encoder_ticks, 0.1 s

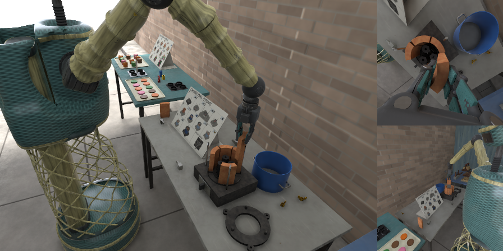R joints 153 39 -16 101 -36 -44 -39, 631 -628 316, 0 0 -100, 52 -85 0, 27. Torso joints 705. Base. Camera 14 -1231 892, 41 73 -54, 88 -47 3
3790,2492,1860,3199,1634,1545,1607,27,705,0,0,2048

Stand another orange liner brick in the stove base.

3783,2498,1854,3190,1638,1548,1610,14,706,0,0,2048
